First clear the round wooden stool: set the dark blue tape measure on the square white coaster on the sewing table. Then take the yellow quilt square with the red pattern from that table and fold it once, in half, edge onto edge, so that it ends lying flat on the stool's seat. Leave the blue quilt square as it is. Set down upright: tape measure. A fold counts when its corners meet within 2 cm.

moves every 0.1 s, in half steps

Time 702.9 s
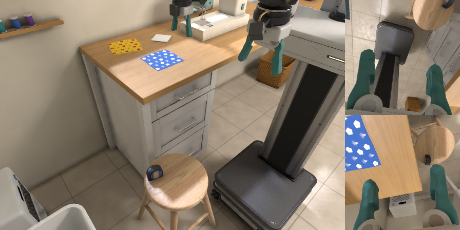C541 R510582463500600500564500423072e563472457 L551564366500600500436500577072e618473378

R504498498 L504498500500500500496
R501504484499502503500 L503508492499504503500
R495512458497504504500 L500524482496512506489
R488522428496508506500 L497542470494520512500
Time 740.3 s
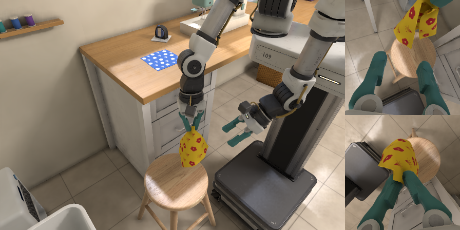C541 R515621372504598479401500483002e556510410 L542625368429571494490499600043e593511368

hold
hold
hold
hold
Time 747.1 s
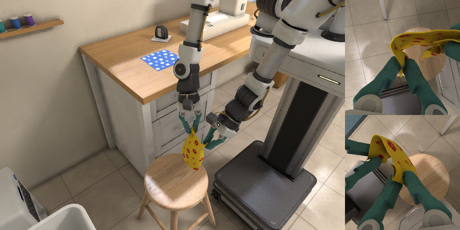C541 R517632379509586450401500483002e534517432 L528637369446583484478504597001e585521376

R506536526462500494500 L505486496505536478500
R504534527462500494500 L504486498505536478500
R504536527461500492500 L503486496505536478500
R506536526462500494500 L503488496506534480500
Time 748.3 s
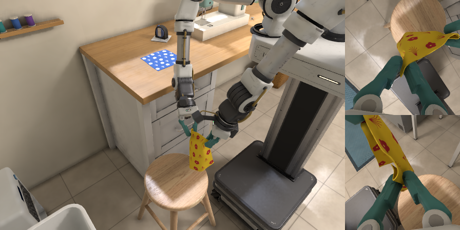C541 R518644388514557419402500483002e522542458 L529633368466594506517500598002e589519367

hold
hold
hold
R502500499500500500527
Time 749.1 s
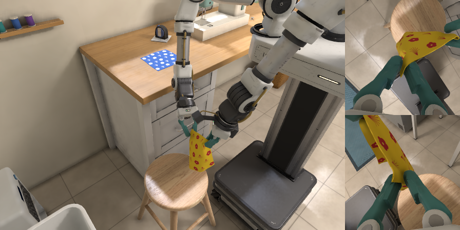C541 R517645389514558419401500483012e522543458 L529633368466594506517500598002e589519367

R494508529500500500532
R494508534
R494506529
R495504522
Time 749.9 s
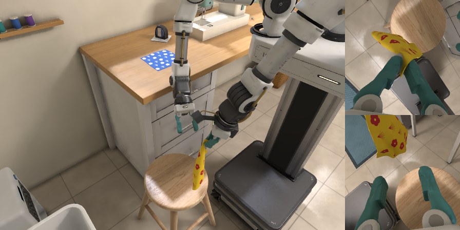C541 R515647396514557419401500483044e522544460 L529633368466594506517500598002e589519367

hold
hold
hold
hold
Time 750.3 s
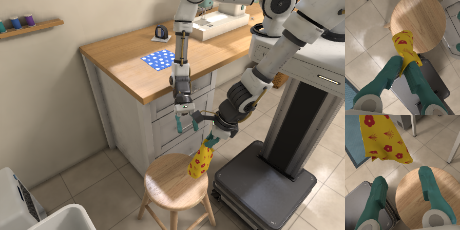C541 R515647396514557419401500483044e522543461 L529633368466594506517500598001e589519367

hold
hold
hold
hold
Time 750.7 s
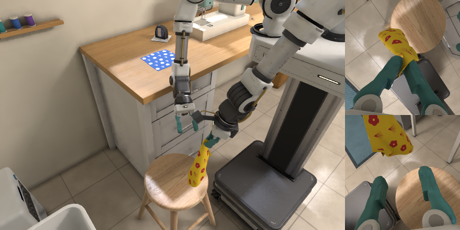C541 R515647396514557419401500483044e522543461 L529633368466594506517500598002e589519367

hold
hold
hold
hold
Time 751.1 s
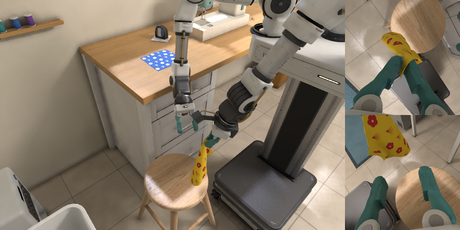C541 R515647396514557419401500483044e522543461 L529633368466594506517500598002e589519367

hold
hold
hold
hold
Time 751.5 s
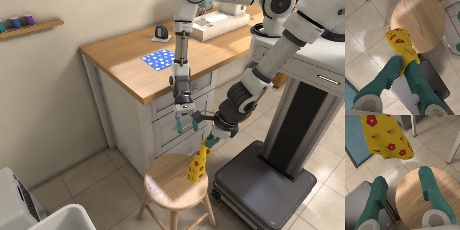C541 R515647396514557419401500483044e522543461 L529633368466594506517500598002e589519367

hold
hold
hold
hold
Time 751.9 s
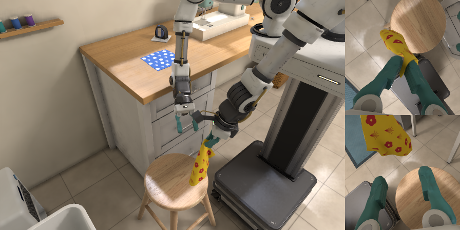C541 R515647396514557419401500483044e522543461 L529633368466594506517500598002e589519367

hold
hold
hold
hold
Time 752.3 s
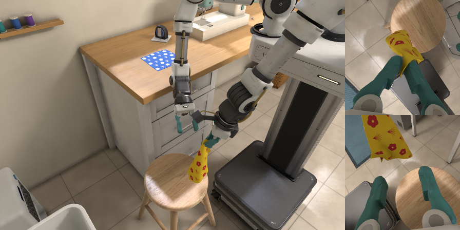C541 R515647396514557419401500483044e522543461 L529633368466594506517500598002e589519367

hold
hold
hold
hold
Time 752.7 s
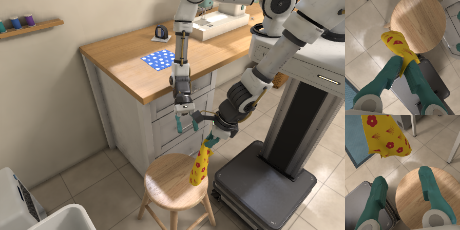C541 R515647396514557419401500483044e522543461 L529633368466594506517500598002e589519367

hold
hold
hold
hold
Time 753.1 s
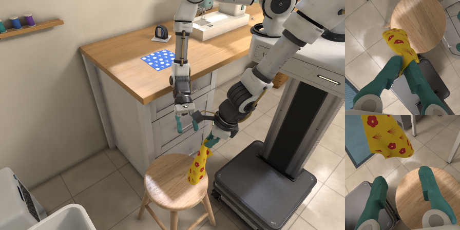C541 R515647396514557419401500483044e522543461 L529633368466594506517500598002e589519367

hold
hold
hold
hold
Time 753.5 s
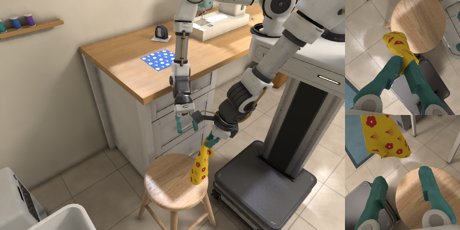C541 R515647396514557419401500483044e522543461 L529633368466594506517500598002e589519367

hold
hold
hold
hold
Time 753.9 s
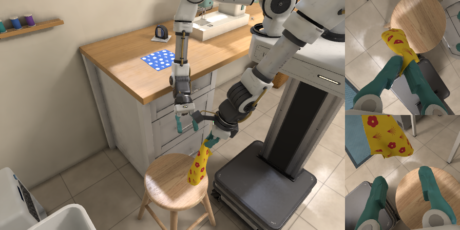C541 R515647396514557419401500483044e522543461 L529633368466594506517500598002e589519367

hold
hold
hold
hold
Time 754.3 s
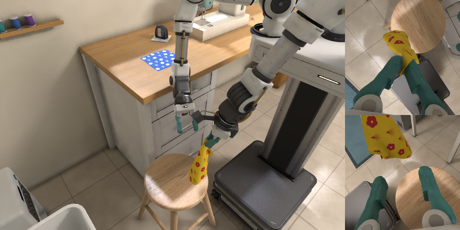C541 R515647396514557419401500483044e522543461 L529633368466594506517500598002e589519367

hold
hold
hold
hold
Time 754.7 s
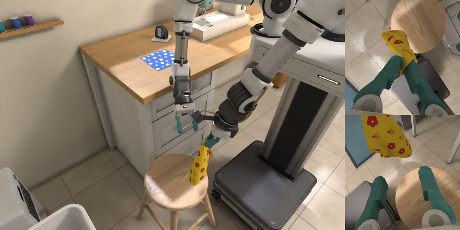C541 R515647396514557419401500483044e522543461 L529633368466594506517500598002e589519367

hold
hold
hold
hold
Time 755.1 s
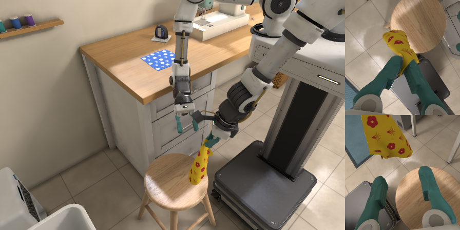C541 R515647396514557419401500483044e522543461 L529633368466594506517500598001e589519367

R504498498498500501493
R506496495496502502500 L504498498500492500500
R510496489496504500500 L505496496501484502500
R514496482493506499500 L505496491501472502500
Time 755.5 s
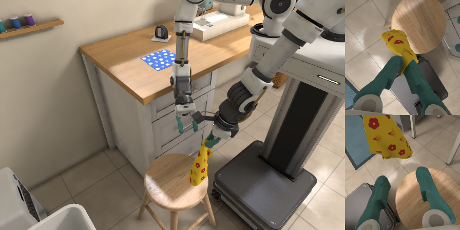C541 R516647395513556418401500484037e522544462 L529633368466594505513500599001e589518368

R516498479491508500500 L506496488499466503500
R520496477488510499500 L507496488499462503500
R520496477488510499500 L507494488499462503500
R520496477488508499500 L506494488498460501500
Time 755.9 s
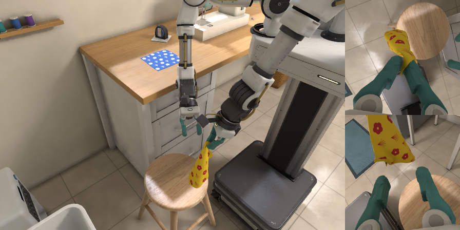C541 R519647391509550414401500490037e522548465 L530633366464593496489500599001e588517374

R519496475489508501500 L506496488498460501500
R519494475488508499500 L506496488498462501500
R519496475488510499500 L507498488499462503500
R519496475488510499500 L509496487501462502500
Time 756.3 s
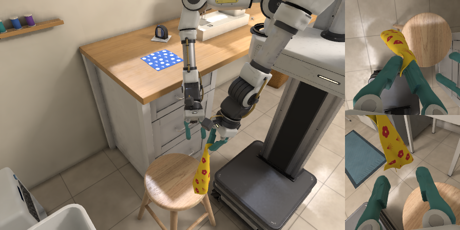C541 R522647386504544410400500495037e523554468 L530632363466593487464500593001e587517383

R520496477489508501500 L508496489501462502500
R517496481491506500500 L506496490498468501500
R514496487493506499500 L504496494498476501500
R507496492496504500500
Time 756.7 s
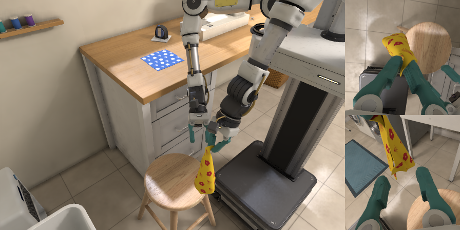C541 R525646382500538408400500500037e524559471 L531632362469593480445500584001e587518391

hold
hold
hold
hold
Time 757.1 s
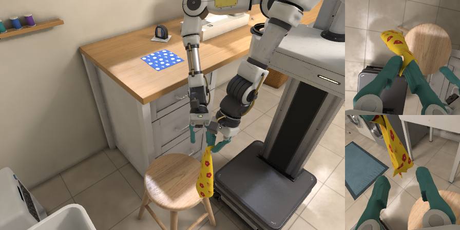C541 R525646382499537407400500501037e524560471 L531632361469593479443500582001e587519392

L502498499500498500500
hold
hold
hold
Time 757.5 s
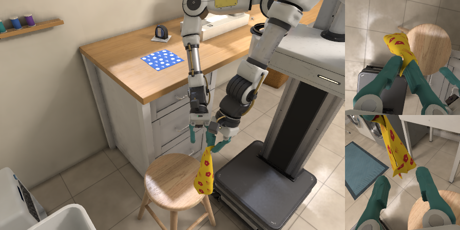C541 R525646382499537407400500501037e524560471 L531632361469593479443500582001e587519392

hold
hold
hold
hold
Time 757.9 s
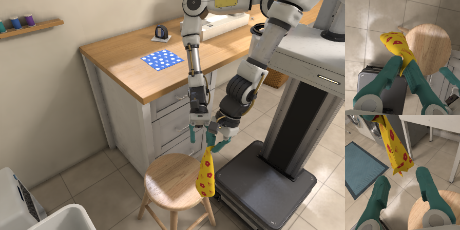C541 R525646382499537407400500501037e524560471 L531632361469593479443500582001e587519392

hold
hold
hold
hold
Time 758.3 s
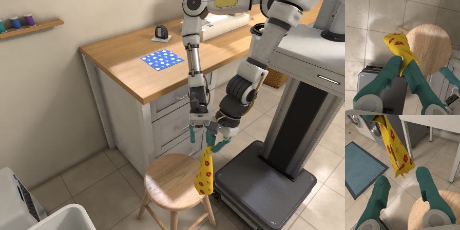C541 R525646382499537407400500501037e524560471 L531632361469593479443500582001e587519392

hold
hold
hold
hold
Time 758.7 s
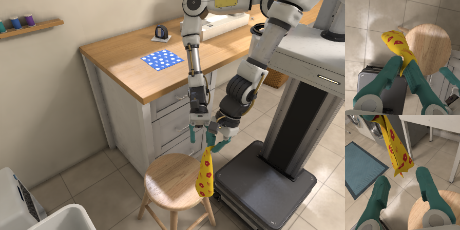C541 R525646382499537407400500501037e524560471 L531632361469593479443500582001e587519392

hold
hold
hold
hold
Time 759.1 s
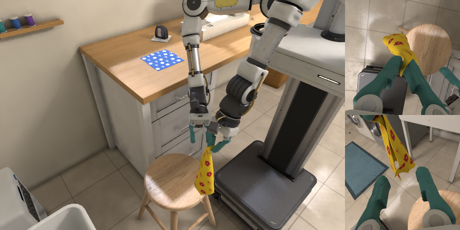C541 R525646382499537407400500501037e524560471 L531632361469593479443500582001e587519392

hold
hold
hold
hold
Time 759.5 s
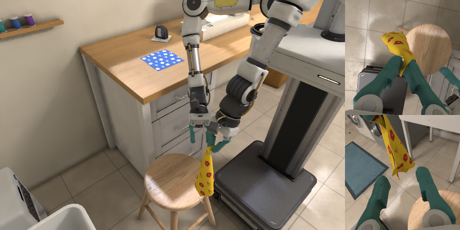C541 R525646382499537407400500501037e524560471 L531632361469593479443500582001e587519392

hold
hold
hold
hold
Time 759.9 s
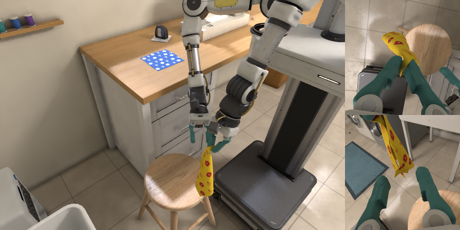C541 R525646382499537407400500501037e524560471 L531632361469593479443500582001e587519392

hold
hold
hold
hold
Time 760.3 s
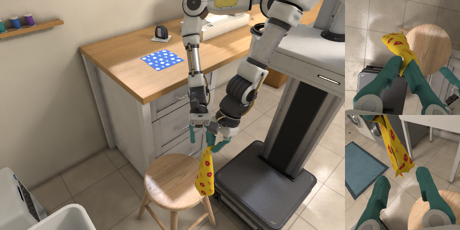C541 R525646382499537407400500501037e524560471 L531632361469593479443500582001e587519392

hold
hold
hold
hold
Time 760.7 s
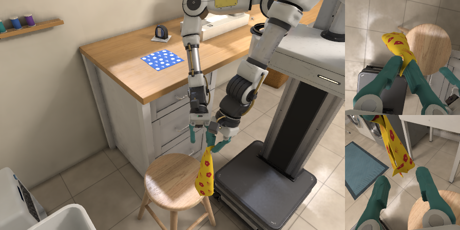C541 R525646382499537407400500501037e524560471 L531632361469593479443500582001e587519392

hold
hold
hold
hold
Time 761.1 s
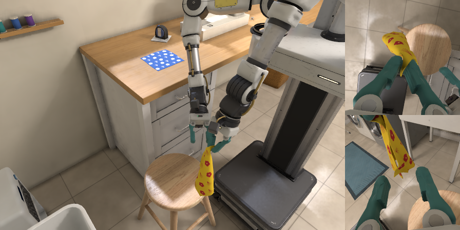C541 R525646382499537407400500501037e524560471 L531632361469593479443500582001e587519392

hold
hold
hold
hold
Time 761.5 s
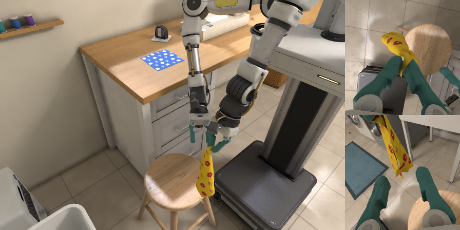C541 R525646382499537407400500501037e524560471 L531632361469593479443500582001e587519392

hold
hold
hold
hold
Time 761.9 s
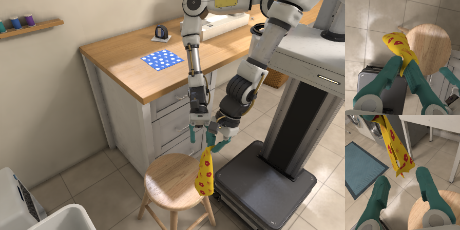C541 R525646382499537407400500501037e524560471 L531632361469593479443500582001e587519392

hold
hold
hold
hold
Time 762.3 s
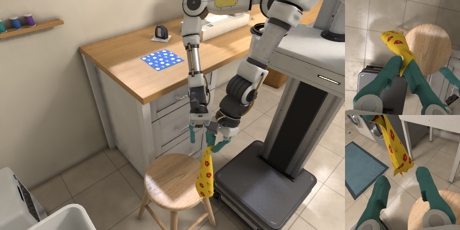C541 R525646382499537407400500501037e524560471 L531632361469593479443500582001e587519392

hold
hold
hold
hold
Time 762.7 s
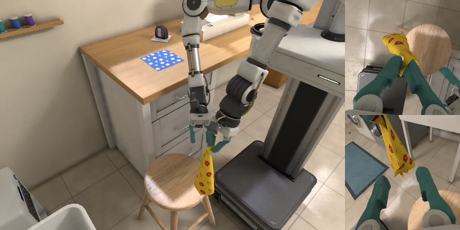C541 R525646382499537407400500501037e524560471 L531632361469593479443500582001e587519392

hold
hold
hold
hold
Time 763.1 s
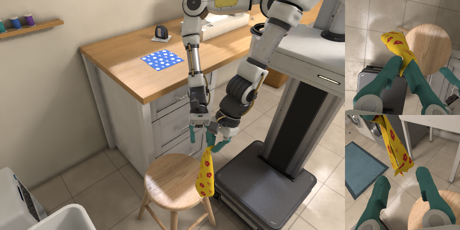C541 R525646382499537407400500501037e524560471 L531632361469593479443500582001e587519392

hold
hold
hold
hold
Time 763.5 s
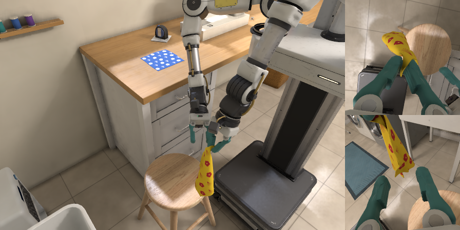C541 R525646382499537407400500501037e524560471 L531632361469593479443500582001e587519392

hold
hold
hold
hold
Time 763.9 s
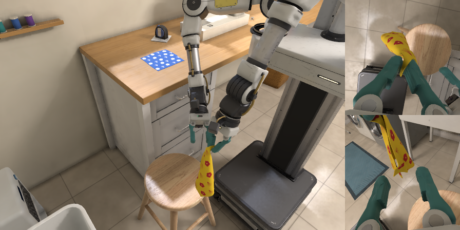C541 R525646382499537407400500501037e524560471 L531632361469593479443500582001e587519392

hold
hold
hold
hold
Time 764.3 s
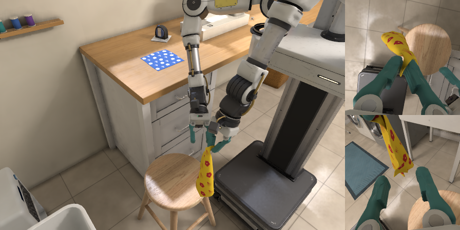C541 R525646382499537407400500501037e524560471 L531632361469593479443500582001e587519392

hold
hold
hold
hold
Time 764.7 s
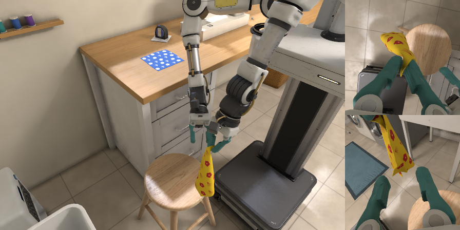C541 R525646382499537407400500501037e524560471 L531632361469593479443500582001e587519392

hold
hold
hold
hold
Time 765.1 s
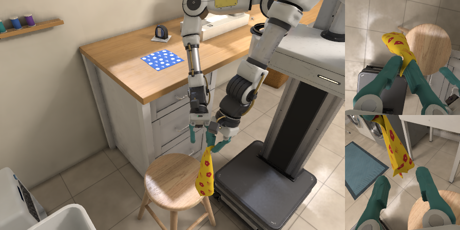C541 R525646382499537407400500501037e524560471 L531632361469593479443500582001e587519392

hold
hold
hold
hold
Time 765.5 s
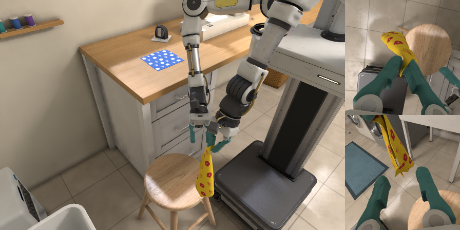C541 R525646382499537407400500501037e524560471 L531632361469593479443500582001e587519392

hold
R508502498500508500500
R513506496500518500500
R520510495500530500500
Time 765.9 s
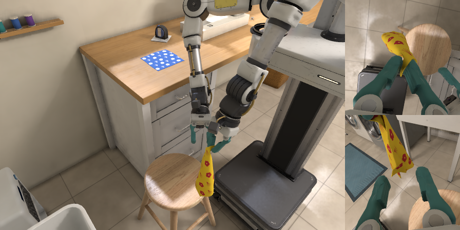C541 R526647382495537407400500506037e526562473 L531632361469593479443500582001e587519392

R522510494498536501497
R525512492500538500500
R525512492500538500500
R520514490501534502500e523554502
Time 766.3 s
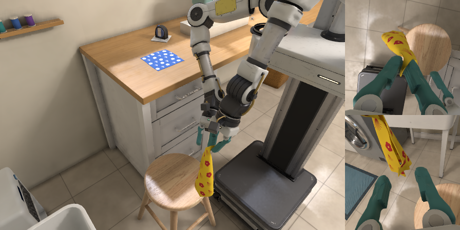C541 R530649380473537411404501529034e531573479 L531632361469593479443500582001e587519392

R514516487501528502500e528556502
R504516476500518500500e523548493
R493516468500510500500e512536479
R486514462e501524471
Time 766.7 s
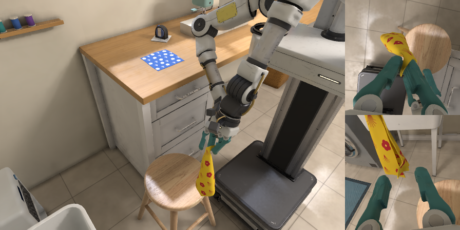C541 R531653376461537416409500542034e535583477 L531632361469593479443500582001e586519392

R487514464e500518471
R491508478
hold
hold
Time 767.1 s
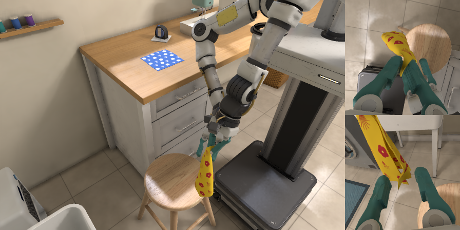C541 R529655371460537416410500543034e535585473 L531632361469593479443500582001e586519392

hold
R502498499
hold
hold
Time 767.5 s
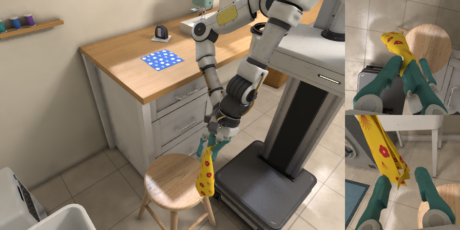C541 R529655371460537416410500543034e535585473 L531632361469593479443500582001e586519392

hold
R504502494
R504508489
R505512487
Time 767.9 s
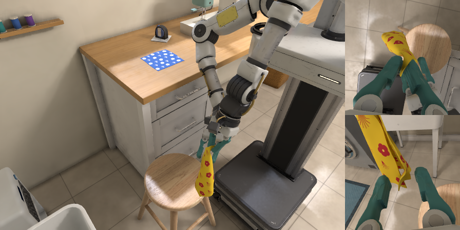C541 R529656370460537416410500543034e535586472 L531632361469593479443500582001e586519392

R505512487
R505508491
hold
hold
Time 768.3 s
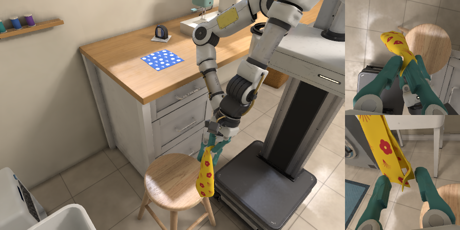C541 R529658369460537416410500543034e536588470 L531632361469593479443500582001e586519392

R500498500502500499466
hold
R502498499500500500500
hold
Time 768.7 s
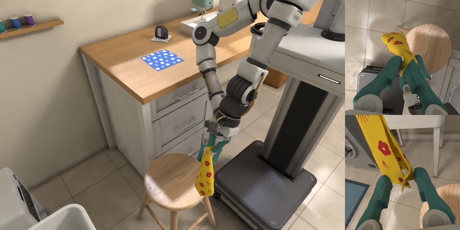C541 R529658368461538416410500543022e535587470 L531632361469593479443500582001e586519392

hold
hold
hold
hold
